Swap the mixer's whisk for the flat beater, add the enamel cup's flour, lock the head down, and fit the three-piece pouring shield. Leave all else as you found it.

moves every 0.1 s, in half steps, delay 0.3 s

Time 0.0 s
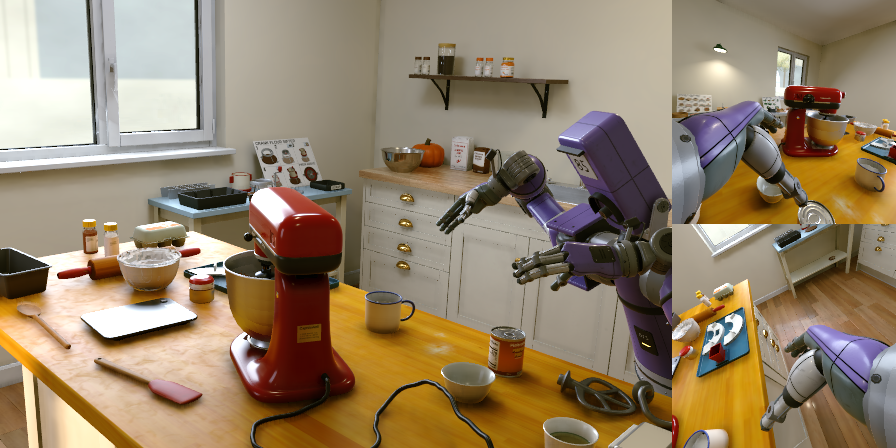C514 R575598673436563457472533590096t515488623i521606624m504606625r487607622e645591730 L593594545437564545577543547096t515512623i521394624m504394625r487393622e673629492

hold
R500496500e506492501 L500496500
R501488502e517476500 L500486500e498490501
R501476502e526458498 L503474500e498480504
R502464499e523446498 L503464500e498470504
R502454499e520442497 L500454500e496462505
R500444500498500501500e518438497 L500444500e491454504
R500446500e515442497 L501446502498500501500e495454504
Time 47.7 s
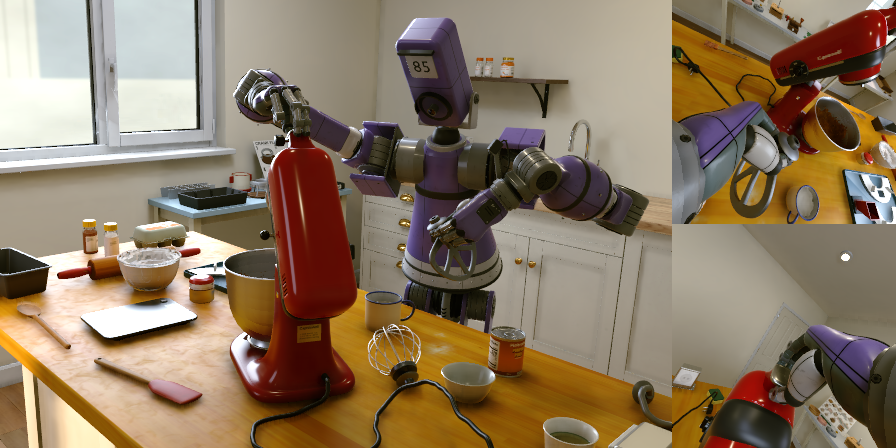C514 R481533548530572437523431432028t517520625i524563625m508563623r489543555e467529666 L546579570443551565551460576000t516462622i517451624m506455563r490457556e648571595

L400474536528490521500e440512487
L398478533531488522500
L394480531532486523500
L395488526532484523500
L392494522533484525500
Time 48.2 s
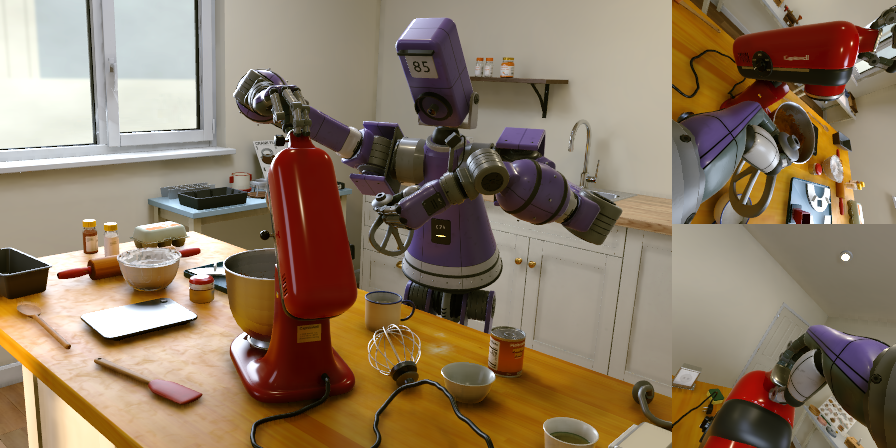C514 R481533548530572438523431432028t517520625i524563625m508563623r489543555e467529666 L518570580431521569553449568000t516462622i517451624m506455563r490457556e632575590

L393502517535484527500e424534509
L397508509536482528500e425538513
L407516499533480528500t507472487i505524487e428544521
L412524493531480529500e425550530
L421528481529478529500
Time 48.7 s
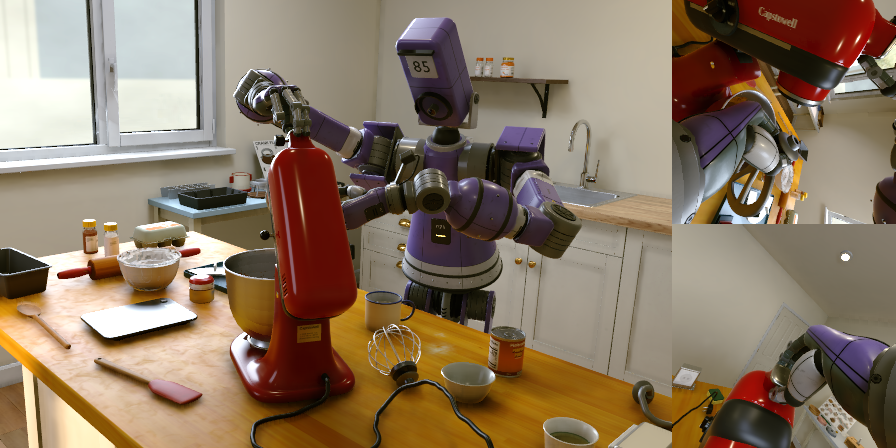C514 R481533548531572438523431432028t517520625i524563625m508563623r489543555e467529666 L489566585422484560557442558000t516462622i517451624m506455563r490457556e612582590

L427534472527476527500
L442530468519476523500
L460520472513480518500
L479510481506486511500
hold
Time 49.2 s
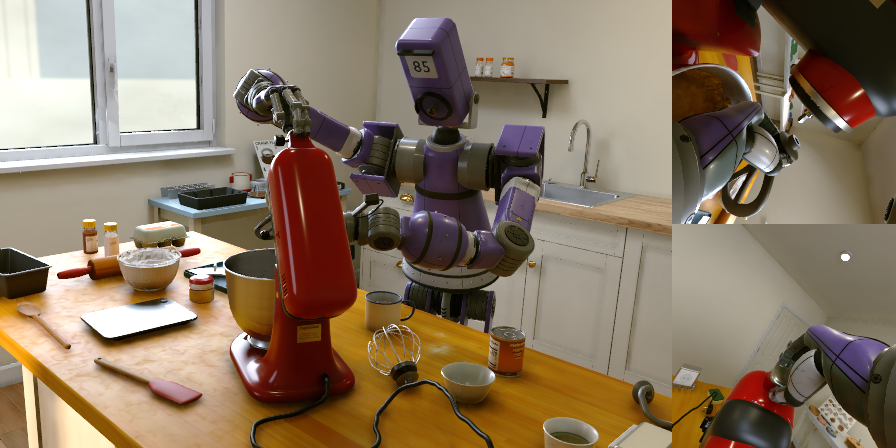C514 R481533548531572438523431432028t517520625i524563625m508563623r489543555e467529666 L466572579422449535562443554000t516461622i517451624m506455563r490457556e588598601

hold
hold
hold
hold
L503496498505496504500
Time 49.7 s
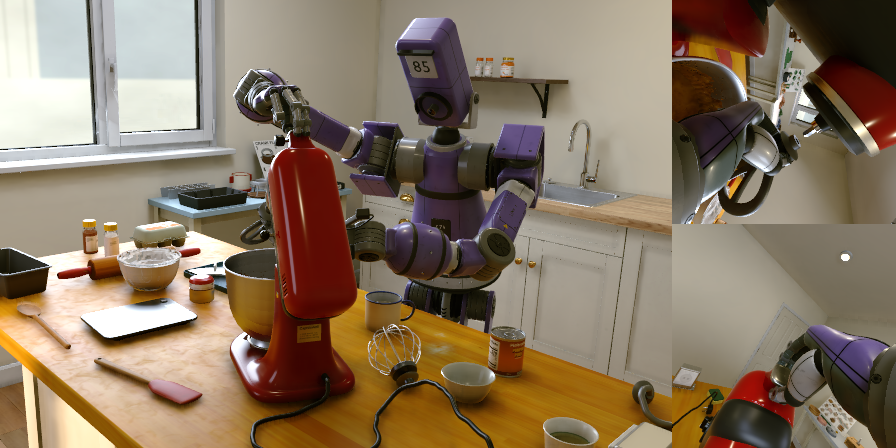C514 R481533548531572437523431432028t517520625i524563625m508563623r489543555e467529666 L463573577423444529561444556000t516461622i517451624m506455563r490457556e583600605

L502494496510490510500
L501492494511490512500e500498497
L502494496510492510500
L504492492508492507500
L504492492504496505500e502492496
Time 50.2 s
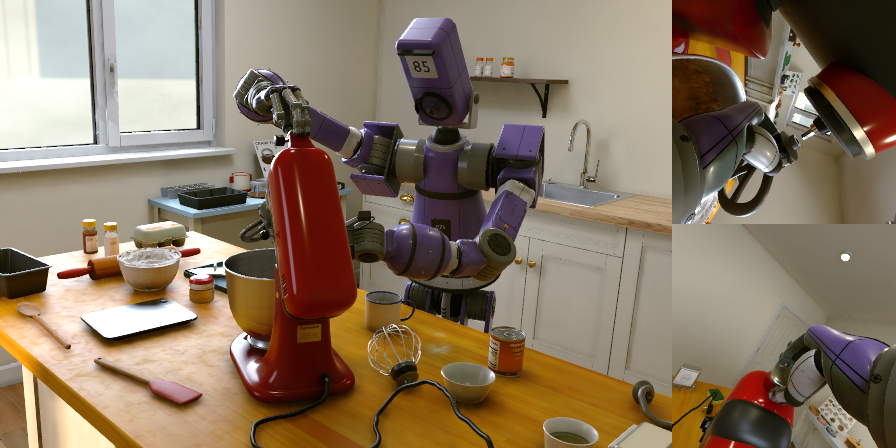C514 R481533548531572437523431432028t517520625i524563625m508563623r489543555e467529666 L463572576424439523561445556000t516461622i517451624m506455563r490457556e584600605

L504492492501498502500e496504505
L502496496e496506505
L502492496e500498500
hold
hold
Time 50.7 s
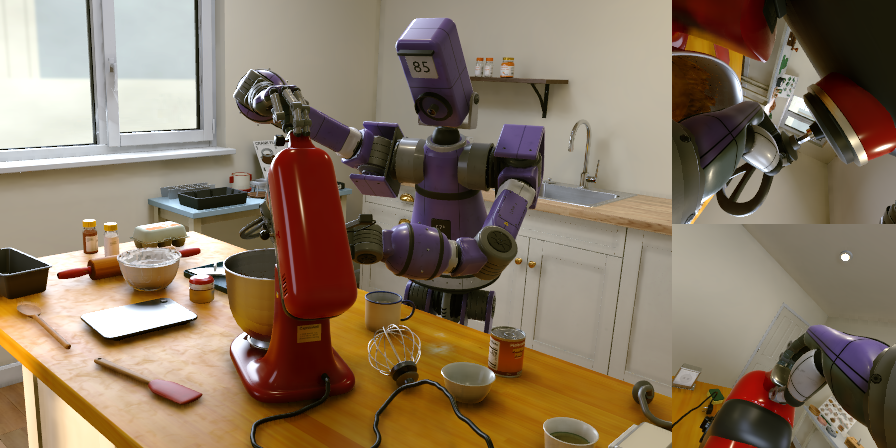C514 R481533548531572438523431432028t517520625i524563625m508563623r489543555e467529666 L464570574426435517561445557000t517461622i517451624m506455563r490457556e584599603

hold
R504506502 L502492499505500504500e501494494
R504506502499500498500 L504490495512498506500t506474488e505476484
L507488490511498504500i506526486e509474481
R502506503 L508488487508500501500e506484488
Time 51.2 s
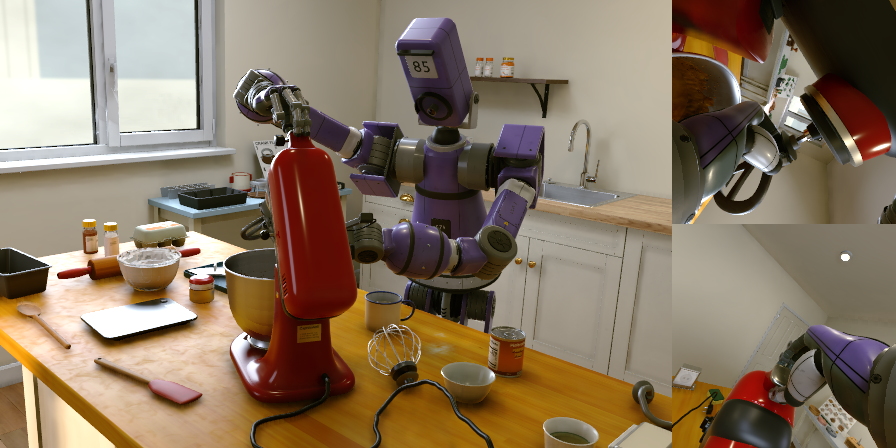C514 R481533548531572437523431432028t517520625i524563625m508563623r489543555e467529666 L464570573426435517562445556000t517460622i517450624m506455563r490457556e584599603

R502508506499500498500 L508488487506502501500e504492495
L509486486506502501500e504494495
R503506508499500498500 L510484483i506527485e505496496
R502506509498500497500 L508486484504502499500e503498498
R502506509 L511484482504500499500e502500496
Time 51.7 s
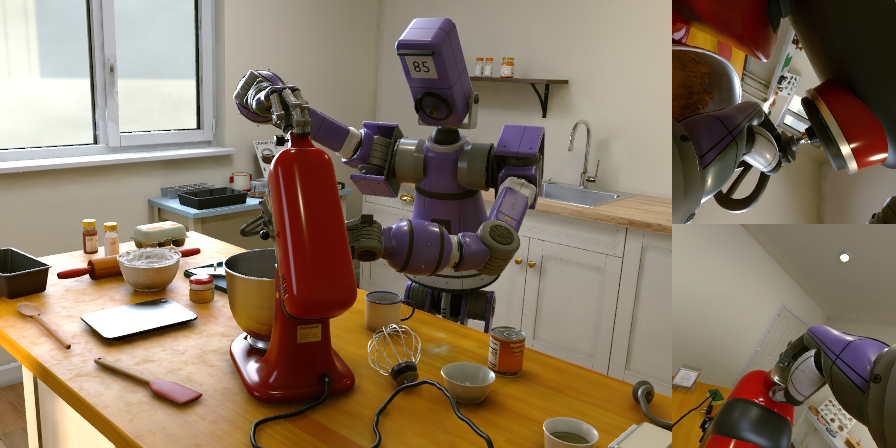C514 R481533548531571437522430432028t518521625i525565625m508565624r489543555e467529666 L465568572428432512563442551000t515459622i517450624m506455563r490457556e585596601

R502506509 L513482480506500501500t504475488i506528484e503498498
hold
hold
Rt501532488i497482494m497484494
hold
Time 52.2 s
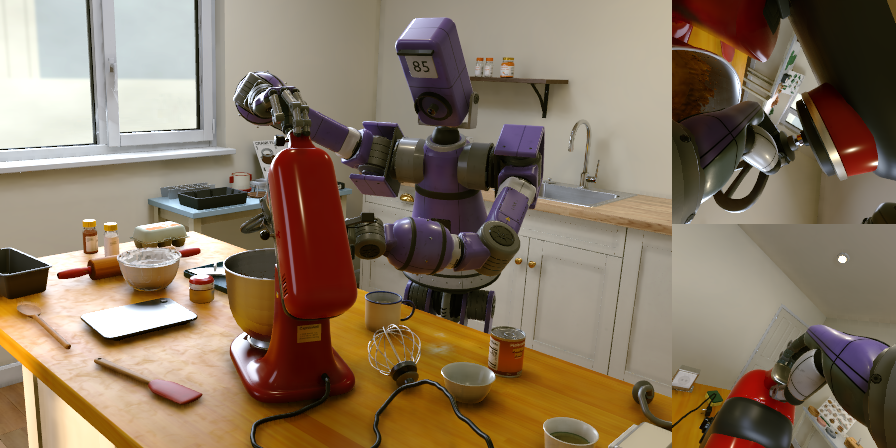C514 R481533549531570436522429433028t518523625i525567626m508567624r489543555e466530667 L465568571428432511564439547000t513459622i517450624m506455563r490457556e585596601

L511486482e500504503
R499504508497500500500t503529489i496479493m499480492 L511486482
L512484479498496501500
R498502511t503526491 L512484476
Rt503528490i498479494m499480493 L514482475497496502500
R497504512499498498500 L513480473
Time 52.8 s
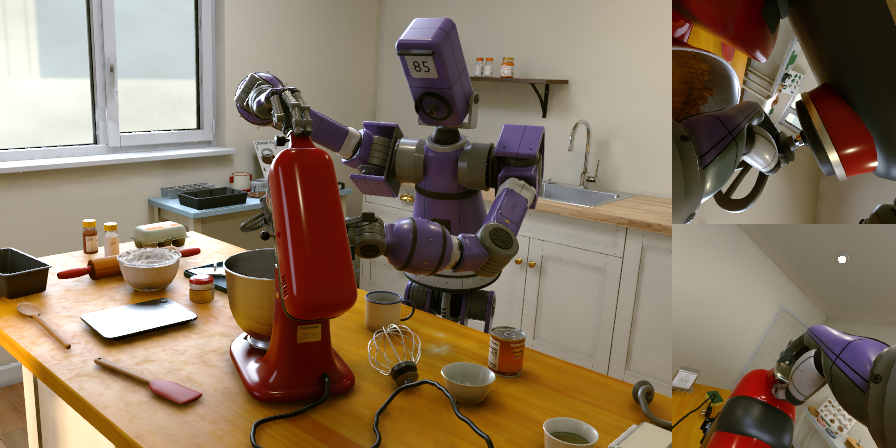C514 R481533549531570436521429433028t516527624i524570626m506570626r489543555e466530667 L465567571428432511564439546000t512459622i517450624m506455563r490457556e584597602

L513480473497494502500i506529484
L514482475
hold
hold
R498502507500500500500 L512490486
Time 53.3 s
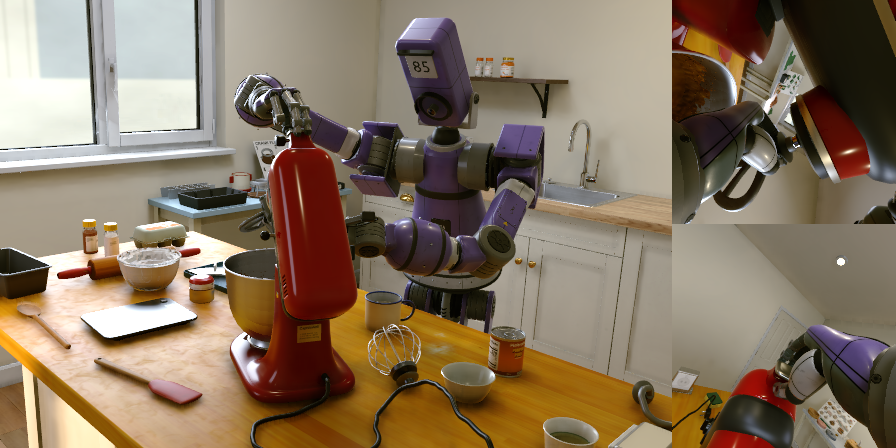C514 R481534549532569435521428434028t515529623i524572627m505571627r489543555e465530668 L465566569428431511564440548000t509458621i517450624m506455563r490457556e583598604

R498502504503500500500 L508492491
R500500503 L506496495
R500500500503500500500 L506500501e509488488
R500502497 L504502505e513480480
R502502496501500502500 L502506506500500500500t507477489e511476482
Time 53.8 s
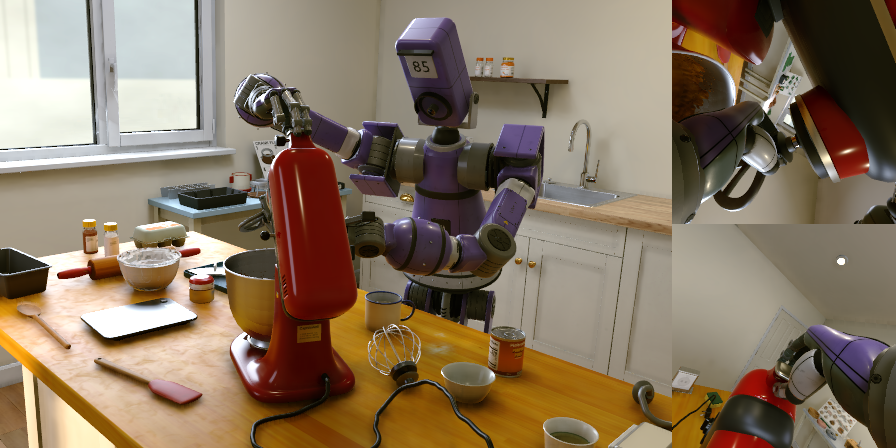C514 R481533549531570436522429433028t515529623i524572627m505571627r489543555e466530668 L465566569428431510564440548000t509458621i517450625m506455563r490457556e583598603

L500510510t506478490e508482484
Ri497481494m500482493 L498512514e506488491
R502504499 L497512512e502496496
Li506529483e502498499
Lt505478489
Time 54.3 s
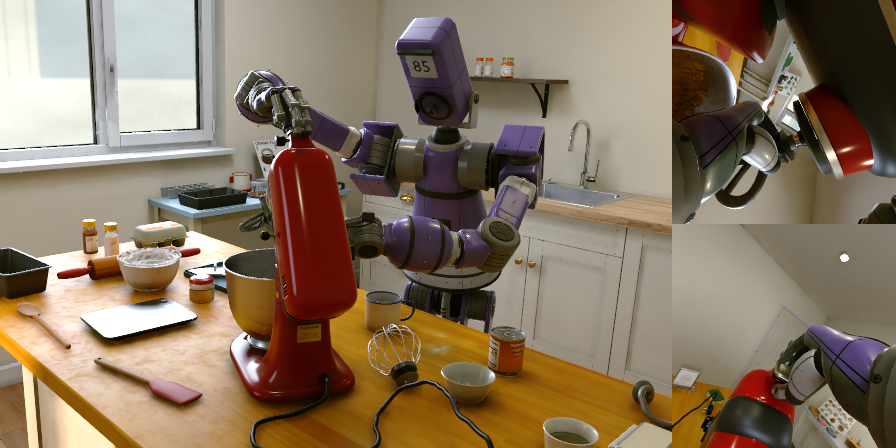C514 R481533549531571437523430432027t516526624i524568626m505569626r489543555e467529667 L465566570429430509564441549000t512457621i517449625m506455563r490457556e585593600

Lt504478489
hold
L499504506
L502502499t503483493i504522489
Lt501494498i501508497
Lt501501500i501500500
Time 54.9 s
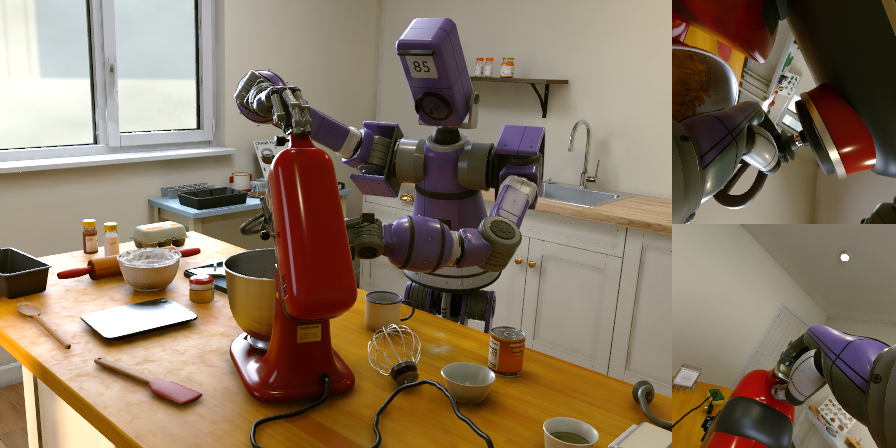C514 R481533549531572437523431432027t516526624i524568626m505568626r489543555e467529667 L465567570429431510564441549000t512457621i517450624m506455563r490457556e585593600

Lt501501500i500499500
Rt502530489i498483495m500484494 Lt500502500i500500499
Lt500503500i500500499
Lt500507501i499494500m500500502r500501502
Lt502516502i498485500r500501505
Lt503516503i498483500m500501507r500502506
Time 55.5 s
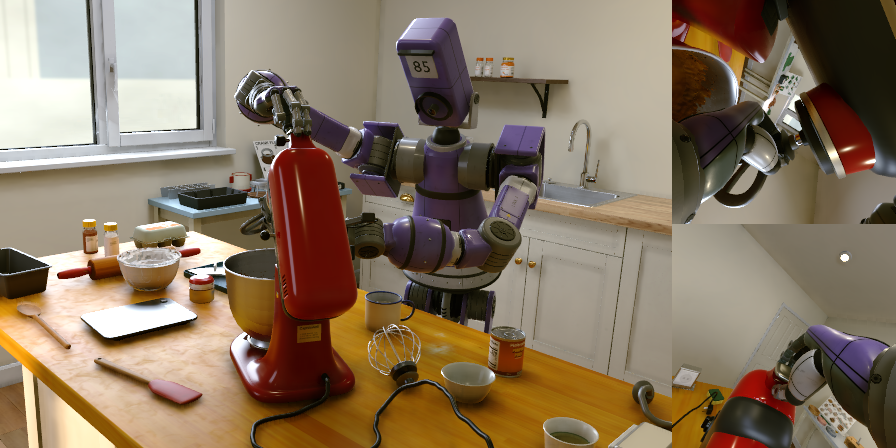C514 R482533549530572437522431432027t515526624i524568626m505568626r489543555e467529666 L465567570429431510564441549000t512459621i517447625m506455563r490457556e585594600

Lt503509502i498485499m500501504r500502506
Lt501502501i499496500m500501507r500501505
Li500502501m500500506r500500504
Lt500499500m500500507
Lm500499506
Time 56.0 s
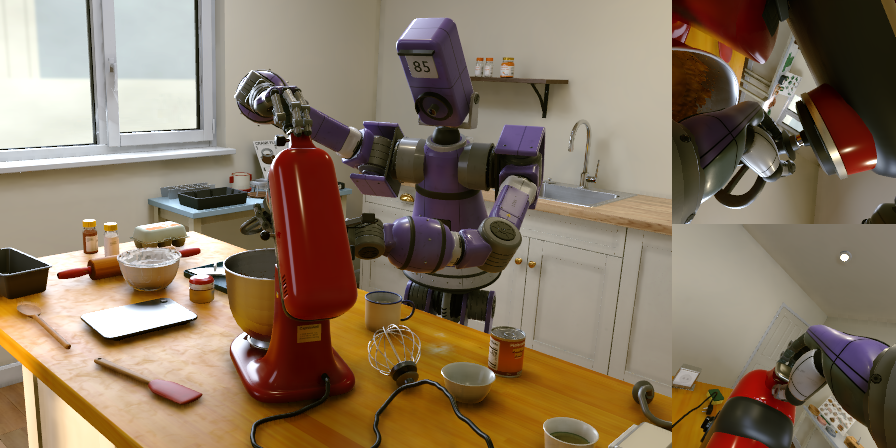C514 R482533549530572437522430432028t515526624i524568626m506569626r489543555e467529666 L465567570428431510564441549017t514475624i515430624m506456568r490460562e585594600

Lt501504500i500497500
Lt501505500i500496500m499499505
Lm499498506
Lt500502500
Lt500502500i500498500m500498506
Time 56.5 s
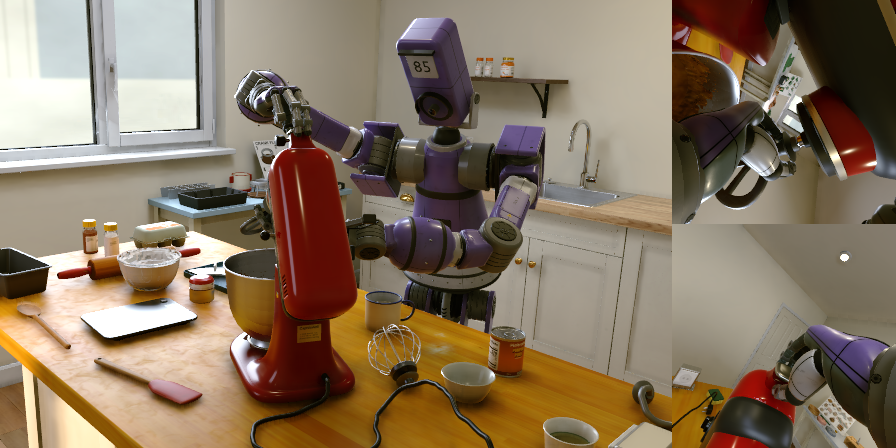C514 R482533549530572437522431432028t515526624i524568626m505569626r489543555e467529666 L466568570428431510564440549017t515476624i515430625m507457572r490460566e586594600

Lt500506500i500495500m500498506
Lt500505500
hold
Lm499497505
hold
L497496502
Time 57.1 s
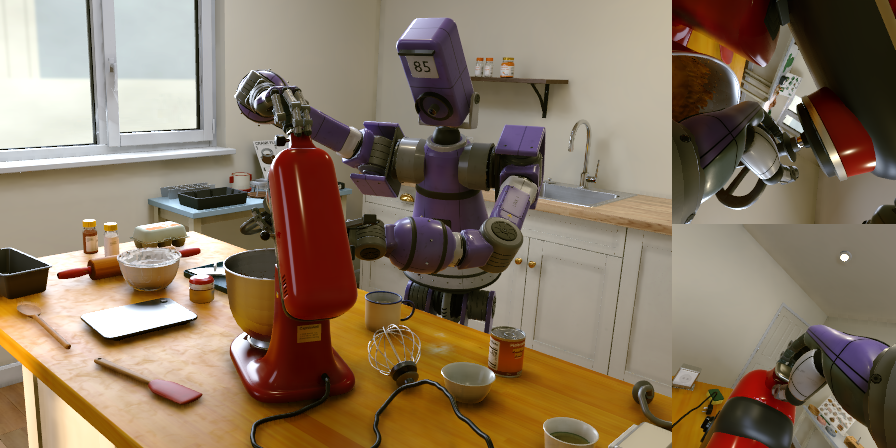C514 R482533549530572437522431432028t515526624i524568626m505569626r489543555e467529666 L466568570428431510564440549028t515483624i515423626m506457574r490460566e586594600

L508508501
L522520499
L534528499m500499501
Rt503531488i498483495 L544528505m501500498e538546511
L554524512e537576537
L562520516e537588550
L576524516m500502498e551586552
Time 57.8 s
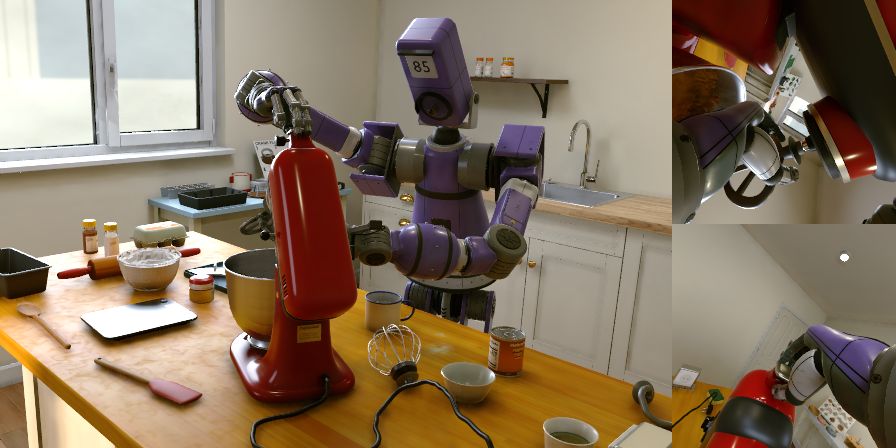C514 R482533549531572437522430432028t515526624i524568626m506569626r489543555e467529666 L470571570428431510564440549030t515484624i515422626m505455578r490460566e590598601

L582524517e565562537
L555510517e547528517
Le524510505
L504498505
hold
